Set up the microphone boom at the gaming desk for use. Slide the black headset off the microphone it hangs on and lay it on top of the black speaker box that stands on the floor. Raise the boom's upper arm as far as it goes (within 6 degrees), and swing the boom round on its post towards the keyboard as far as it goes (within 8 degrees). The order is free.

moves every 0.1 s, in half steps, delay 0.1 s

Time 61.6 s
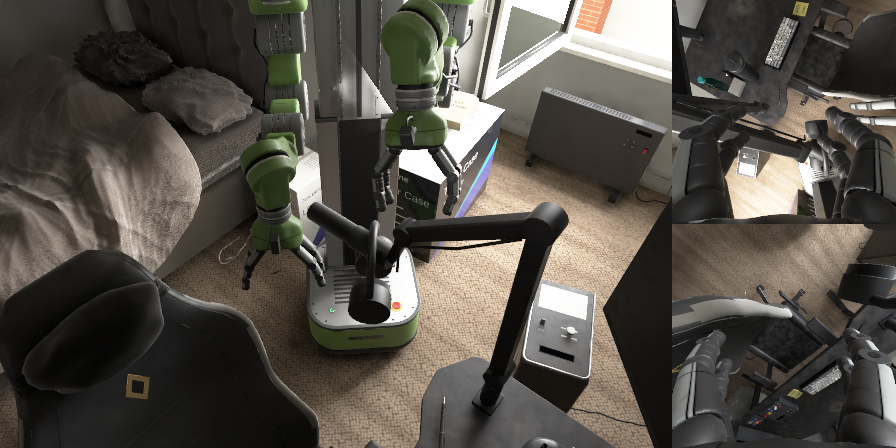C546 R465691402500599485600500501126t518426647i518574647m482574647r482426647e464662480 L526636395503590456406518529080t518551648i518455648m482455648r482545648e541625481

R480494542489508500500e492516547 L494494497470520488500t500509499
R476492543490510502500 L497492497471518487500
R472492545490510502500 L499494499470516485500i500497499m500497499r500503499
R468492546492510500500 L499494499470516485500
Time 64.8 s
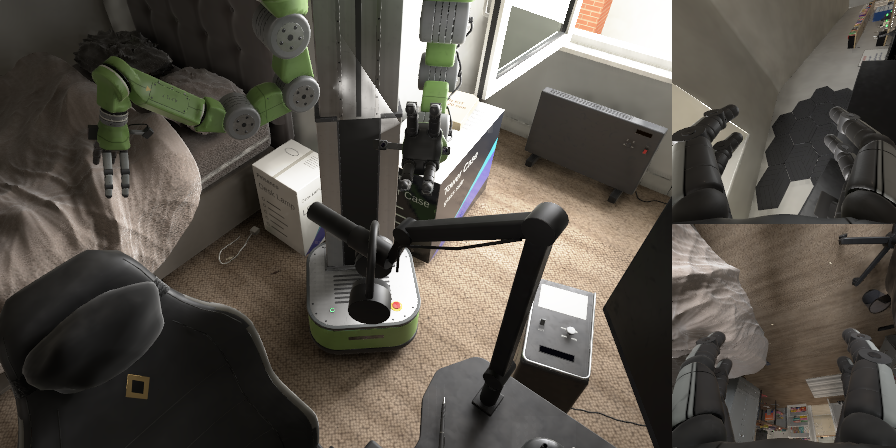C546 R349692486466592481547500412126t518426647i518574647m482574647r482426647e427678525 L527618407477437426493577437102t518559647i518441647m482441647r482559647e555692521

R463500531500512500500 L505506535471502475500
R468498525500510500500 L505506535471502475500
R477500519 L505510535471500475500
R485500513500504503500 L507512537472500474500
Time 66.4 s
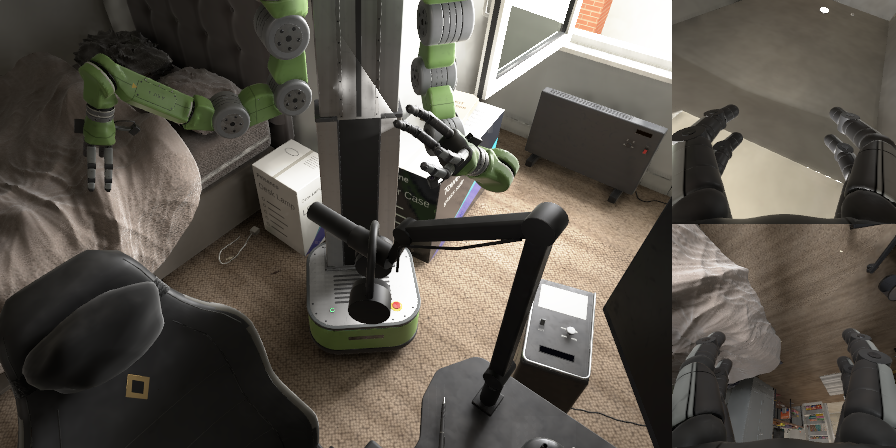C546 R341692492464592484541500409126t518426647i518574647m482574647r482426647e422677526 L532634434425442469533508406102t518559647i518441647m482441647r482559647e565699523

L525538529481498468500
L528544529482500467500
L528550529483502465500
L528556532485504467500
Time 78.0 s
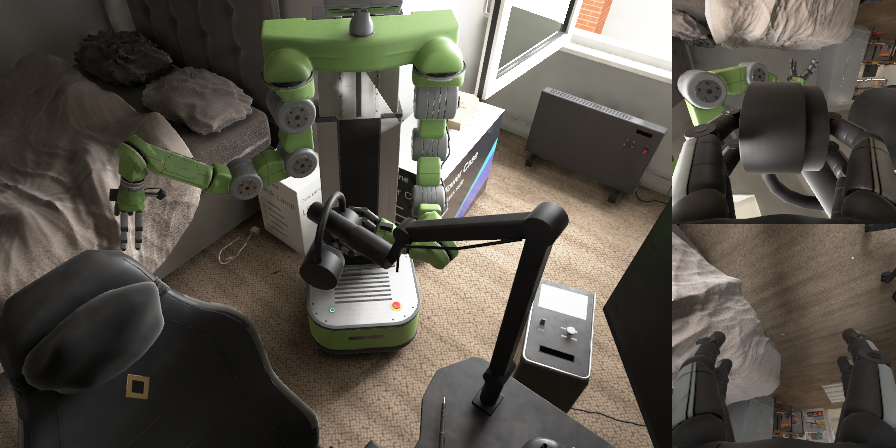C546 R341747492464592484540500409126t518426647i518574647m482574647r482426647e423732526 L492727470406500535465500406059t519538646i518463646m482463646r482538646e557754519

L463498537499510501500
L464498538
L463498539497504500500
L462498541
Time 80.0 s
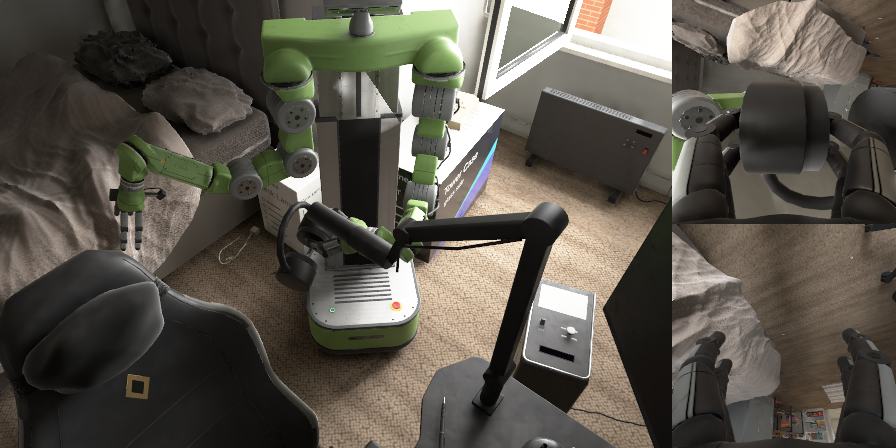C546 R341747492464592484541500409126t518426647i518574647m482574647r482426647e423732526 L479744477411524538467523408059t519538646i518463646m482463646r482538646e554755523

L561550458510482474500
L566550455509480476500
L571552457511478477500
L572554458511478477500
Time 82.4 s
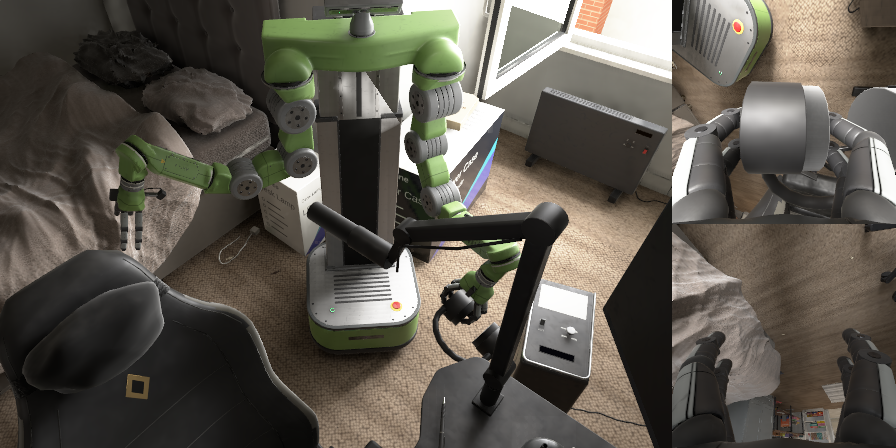C546 R341747492464592484541500409126t518426647i518574647m482574647r482426647e422732526 L580805458467595503564524427059t519538646i518463646m482463646r482538646e569758526

L606506528497494480500
L607506529498492482500
L604508532499488483500
L600510534502486483500
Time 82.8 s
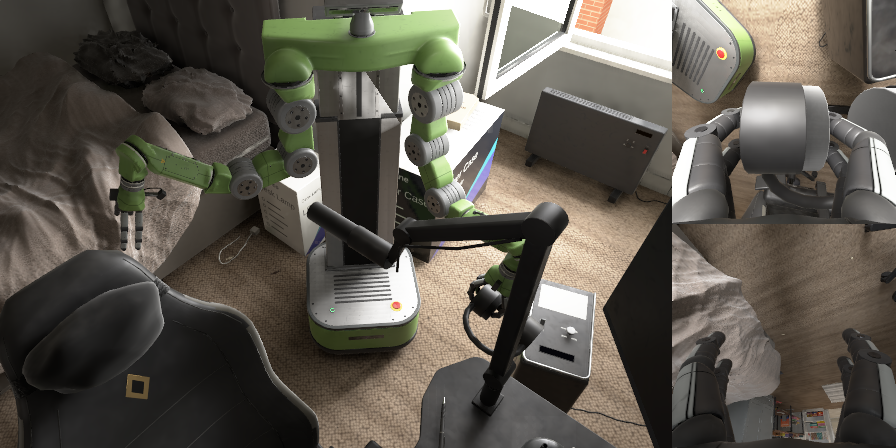C546 R341747492464592484541500409126t518426647i518574647m482574647r482426647e422732526 L605808465480598500572515432059t519538646i518463646m482463646r482538646e574760527

L595512537505482483500
L595512539506480481500
L596514541509480481500
L596516541514480483500
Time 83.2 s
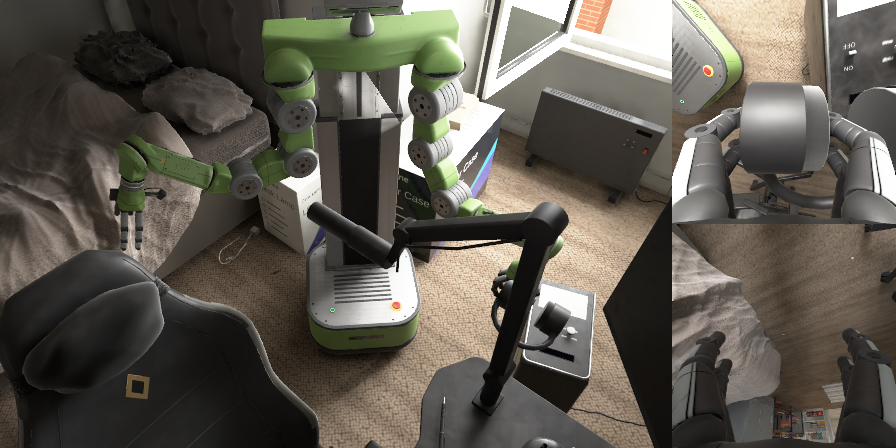C546 R341747492464592484541500409126t518426647i518574647m482574647r482426647e422732526 L623811472489599503581510442059t518538646i518463646m482463646r482538646e578760526

L596518544516478480500e533500485
L596518544518480478500e533500485
L595514542521482478500
L593506538521486478500
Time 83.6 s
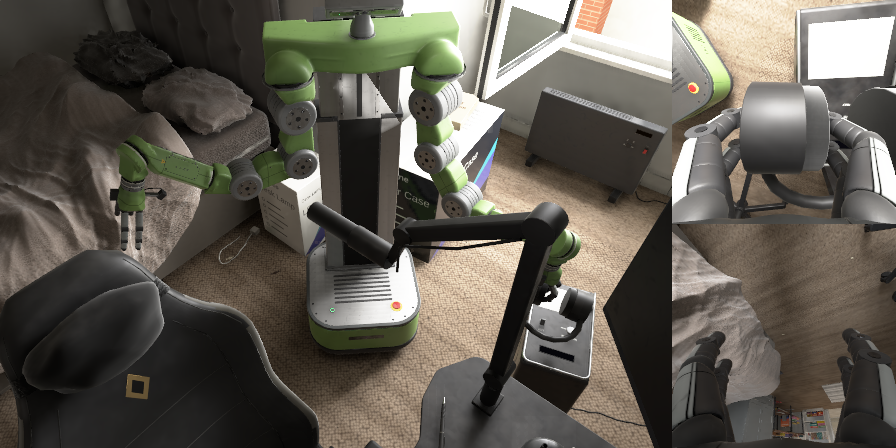C546 R341747492464592484541500409126t518426647i518574647m482574647r482426647e422733526 L643815481500599515589507456059t518538646i518463646m482463646r482538646e585759524

L577500531516492480500
L557494521512498484500
L530492509507500490500
L510494501
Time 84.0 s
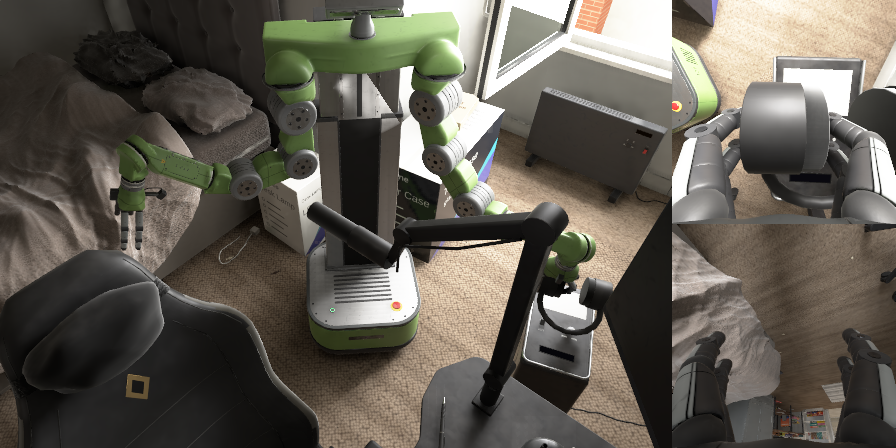C546 R341747492464592484541500409126t518426647i518574647m482574647r482426647e422733526 L658816487509596527592502461059t518538646i518463646m482463646r482538646e593756520

hold
hold
L499498501498500496500
hold
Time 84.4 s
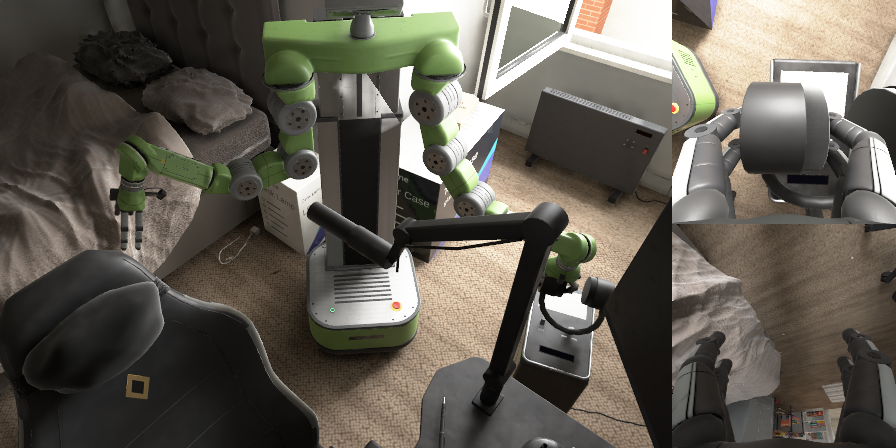C546 R341747492464592484540500409126t518426647i518574647m482574647r482426647e422733526 L658816487510596527592501461059t518538646i518463646m482463646r482538646e593756519

L501508501
L503520500497500497500
L500536500496502499500
L499544501494502497500
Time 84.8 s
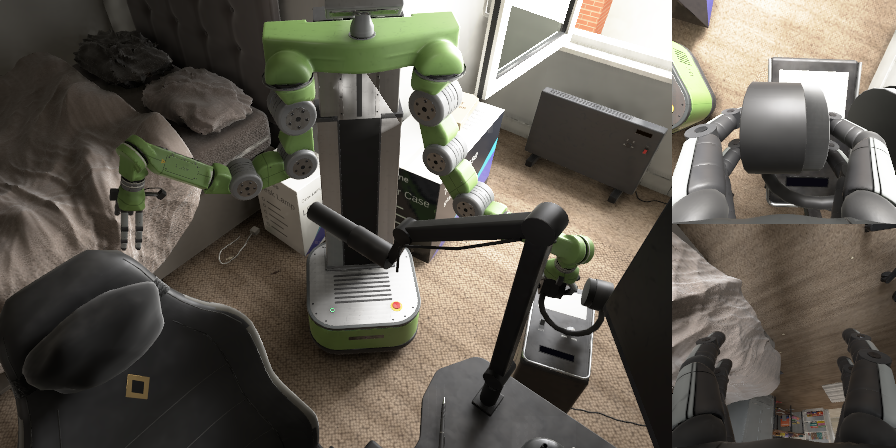C546 R341747492464592484540500409126t518426647i518574647m482574647r482426647e422733526 L659819487511596526592500461059t518538646i518463646m482463646r482538646e593757520

L500544503
L499540504
L499534501
L499528501
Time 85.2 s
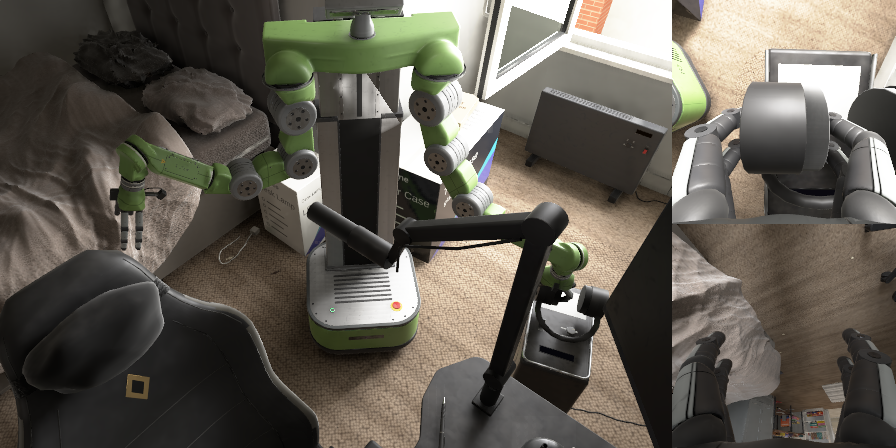C546 R341747492464592484540500409126t518426647i518574647m482574647r482426647e422733526 L658829487512596525592499461059t518538646i518463646m482463646r482538646e592758520

L499522501
L500518503
L500514500
L500512500
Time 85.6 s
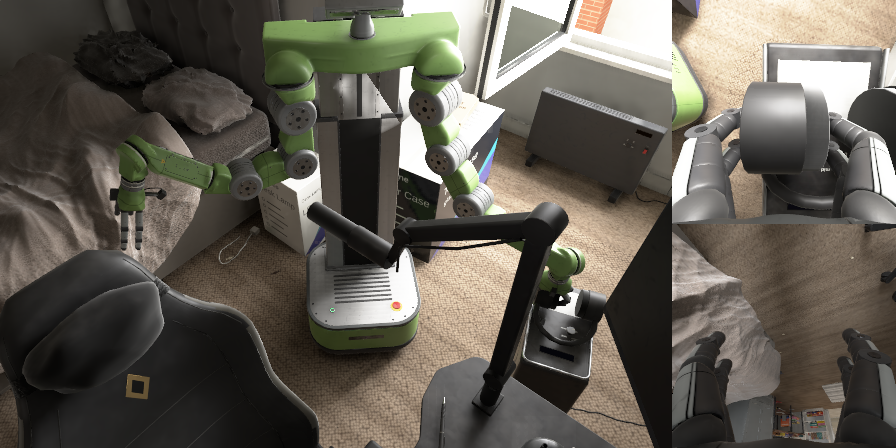C546 R341747492464592484540500409126t518426647i518574647m482574647r482426647e422733526 L658834487512596525592499461059t518538646i518463646m482463646r482538646e593758520

L500508500
L500506500
hold
L499502501
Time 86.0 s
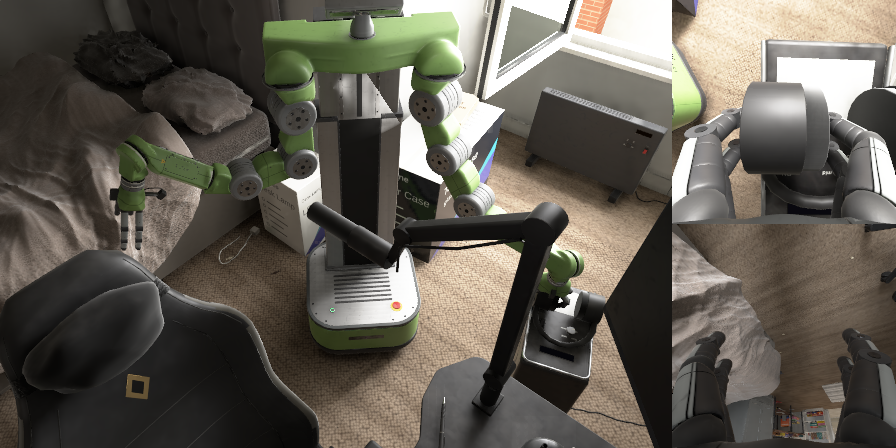C546 R341747492464592484540500409126t518426647i518574647m482574647r482426647e422733526 L658836487512596525592498461059t518538646i518463646m482462646r482538646e593757519

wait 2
L499504501t500487497i500520496m500520496r500480496
Lt500501500i500501500m500501500r500499500
Li500499500m500499500r500501500
Lt500501500i500499500m500499500r500501500
Lt500501500i500499500m500499500r500501500
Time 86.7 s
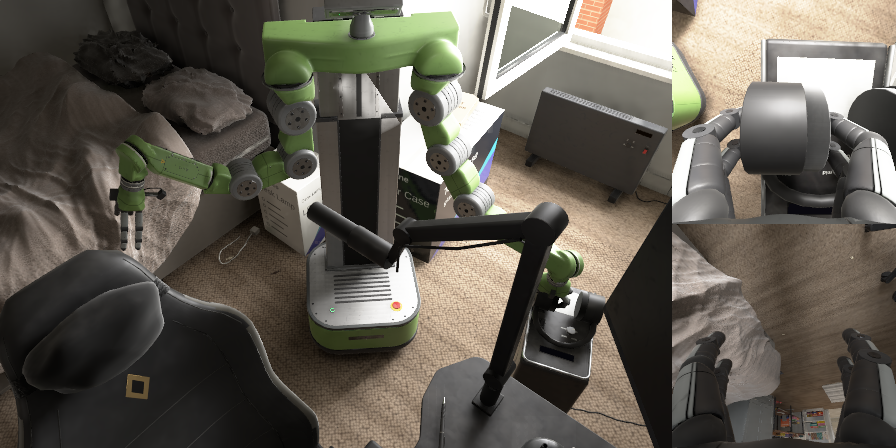C546 R341747492464592484540500409126t518426647i518574647m482574647r482426647e422733526 L658836487513596524592498461064t518540646i518461646m482460646r482540646e593757519

Lt500502500i500498500m500498500r500502500
L500500503t500508500i500491500m500491500r500508500
Lt500511500i500488500m500489500r500511500
Lt500508500i500491500r500509500
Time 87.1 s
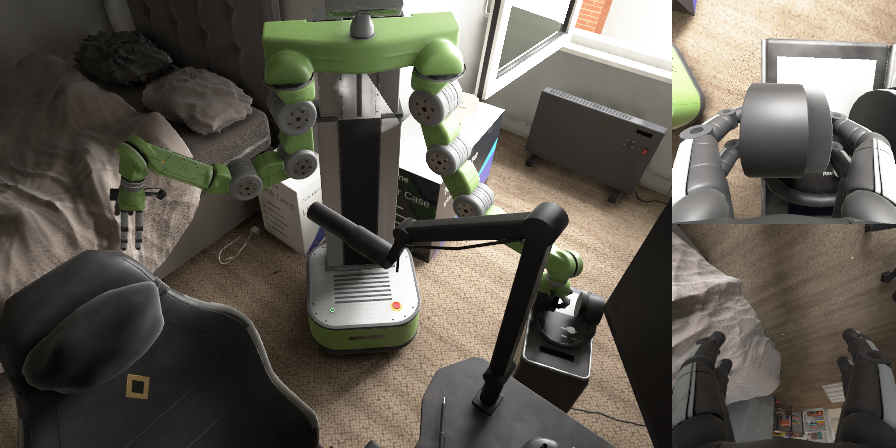C546 R341747492464592484540500409126t518426647i518574647m482574647r482426647e422733526 L658836487513596524592498461074t518546646i518456646m482455646r482545646e593758520

Lr500504500
hold
hold
L500494503
L500486503
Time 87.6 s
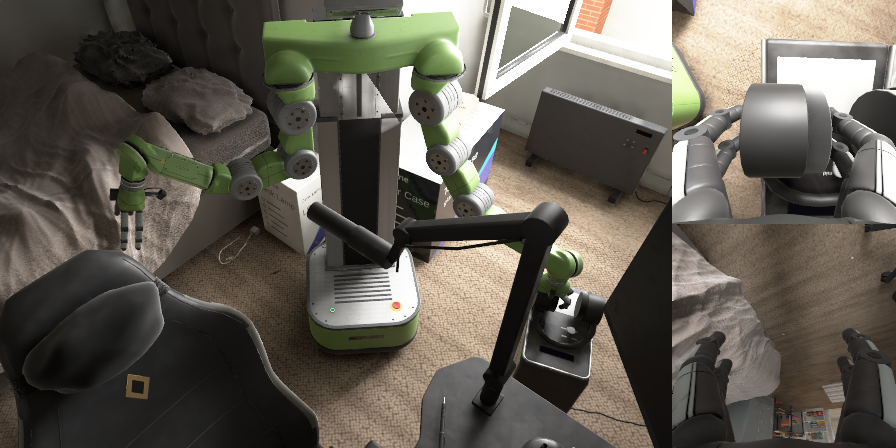C546 R341747492464592484541500409126t518426647i518574647m482574647r482426647e422733526 L658836487513596524592498461086t518551646i518449646m482449646r482551646e593758520

L501472501
L501456501
L499446501
L499438501
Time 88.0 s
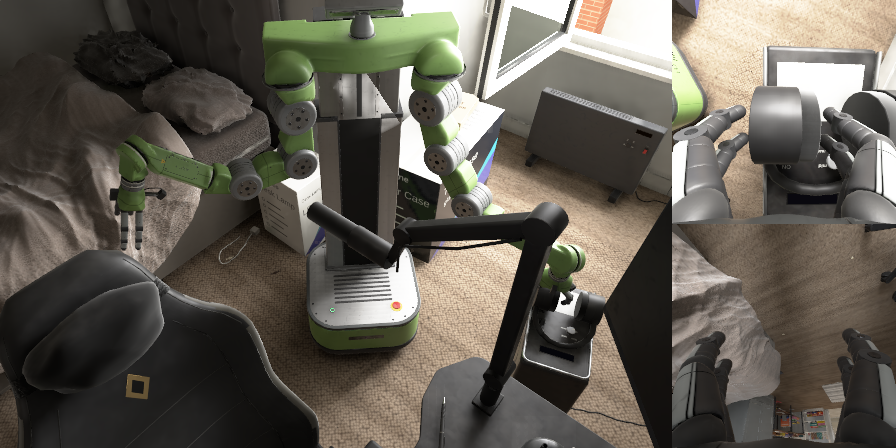C546 R341747492464592484540500409126t518426647i518574647m482574647r482426647e422733526 L658829487513596524592497461086t518551646i518449646m482449646r482551646e592758521

L500434500
L501438501
L501446501
L503454500
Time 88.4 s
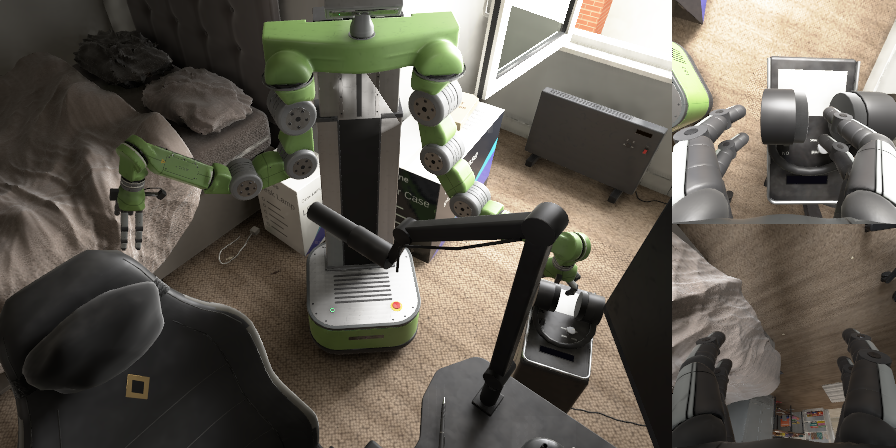C546 R341747492464592484540500409126t518426647i518574647m482574647r482426647e422733526 L658816487513596524592497461086t518551646i518449646m482449646r482551646e591758522

L500470500
L500486500
hold
hold
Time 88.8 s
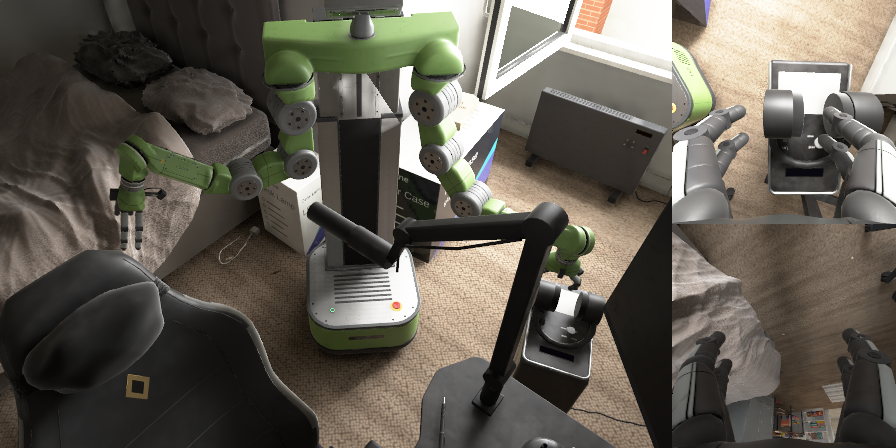C546 R341747492464592484540500409126t518426647i518574647m482574647r482426647e422733526 L658811487513596524592498461086t518551646i518449646m482449646r482551646e591757521

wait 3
L499500501
hold
hold
L500500500
hold
hold
R500494503e504488501 L499494501e500498500
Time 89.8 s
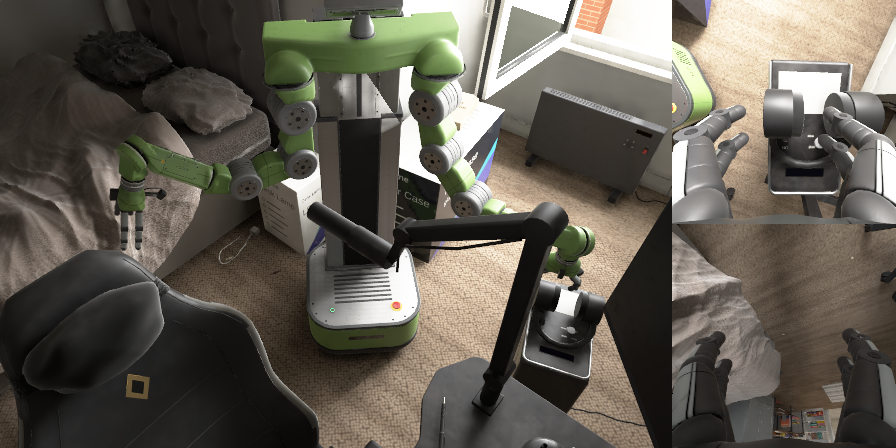C546 R341747492464592484540500409126t518426647i518574647m482574647r482426647e422733526 L658811487513596524592498461086t518551646i518449646m482449646r482551646e591756521

R500484503e503478500 L500484503e500488500
R500474503e501472499 L501474501e501476499
R500464500e499466499 L501464501e501470499
R500460500e497464497 L499460501e501470499
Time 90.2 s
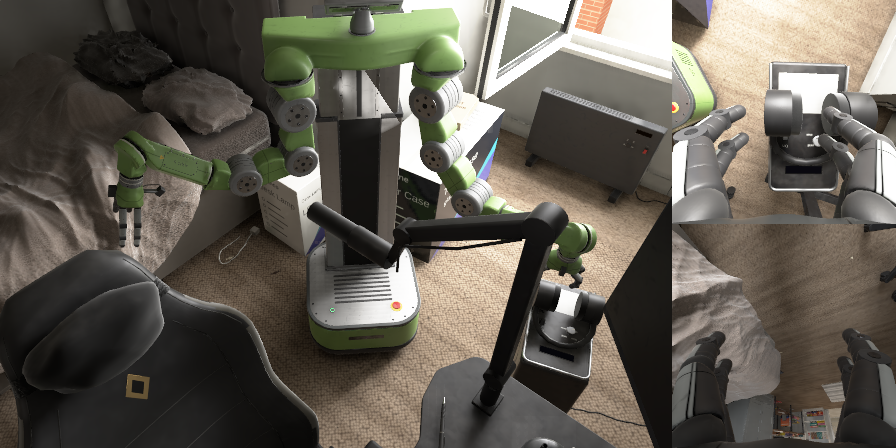C546 R341742492464592484540500409126t518426647i518574647m482574647r482426647e423727526 L658806487513596524592498461086t518551646i518449646m482449646r482551646e591753521

R500462500e496468499 L499464501e501470499
R500468503e499470499 L499470501e501470499
R500470503e500470500 L501470501e501468499
R500468503e500468500 L501468501e501468499
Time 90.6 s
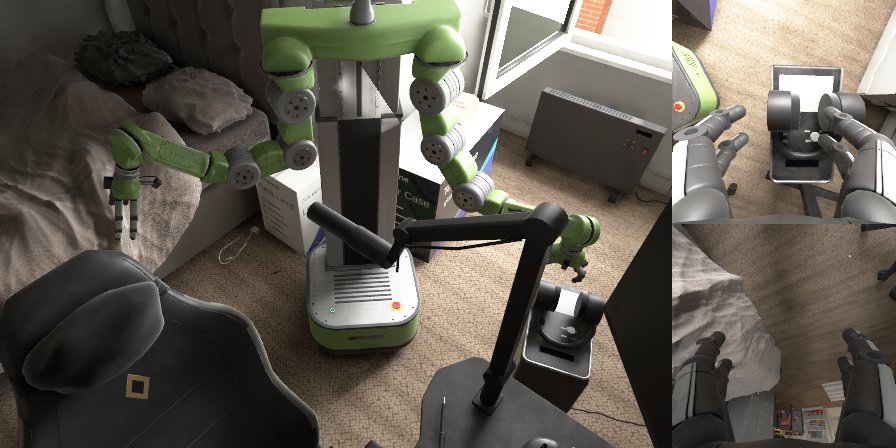C546 R341735492464592484540500409126t518426647i518574647m482574647r482426647e422722526 L658800487513596524592498461086t518551646i518449646m482449646r482551646e591748521

R500468503e500470500 L501468501e501468499
R500468503e499468499 L499468501e501470499
R500468503e499468499 L499468501e501470499
R501470501e499470499 L499470501e501470499
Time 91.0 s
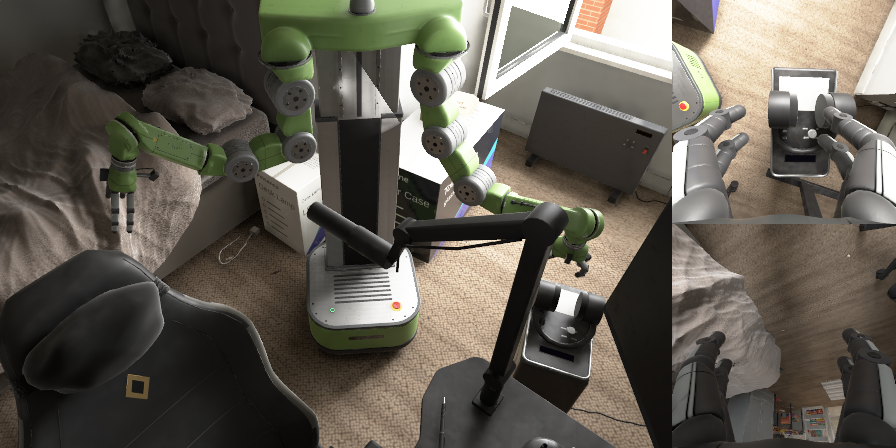C546 R341729492464592484540500409126t518426647i518574647m482574647r482426647e422716526 L658793487513596524592498461086t518551646i518449646m482449646r482551646e592741521

R501470501e501468499 L501470501e501470499
R500468500e499470499 L501470501e501470499
R500472503e499472499 L501472501e500470500
R500472503e500472500 L499472501e501470499
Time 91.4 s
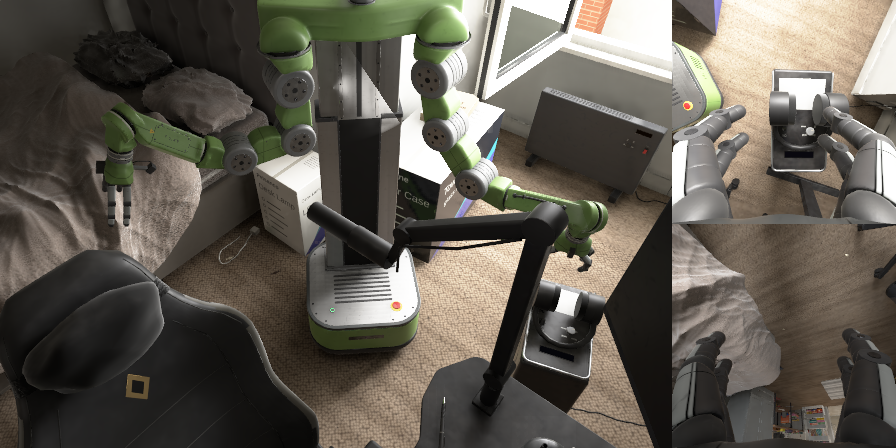C546 R341722492464592484540500409126t518426647i518574647m482574647r482426647e422709526 L658787487513596524592498461086t518551646i518449646m482449646r482551646e592735521

R500470503e500470500 L499470501e500470500
R499468501e499468499 L500468503e501470499
R500468503e499468499 L500468503e501470499
R501468501e500470500 L501468501e501470499
